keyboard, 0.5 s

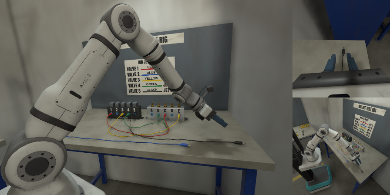R 324 267 608, 77 63 -10, -13 0 -99, 32. Base. Camera 370, -1 21 98, 100 6 0

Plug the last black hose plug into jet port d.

> d43 f25 s10 e8 j1
